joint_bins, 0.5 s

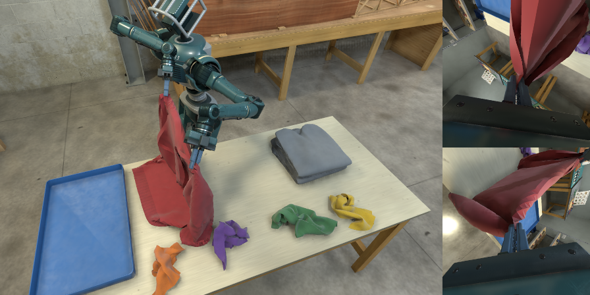R joints 125 -10 -85 109 -101 67 -22, 273 218 1232, 47 50 -73, 27 71 65, 4. L joints 127 106 -102 101 -119 69 -113, 402 669 1212, 65 43 -63, -76 42 -50, 4. Torso joints 489. Base. Camera 701 1246 1938, -42 -58 -70, -81 59 0

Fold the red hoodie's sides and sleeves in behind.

128 128 127 129 127 127 130 0 138 134 120 130 126 129 125 2 129 128 128 128
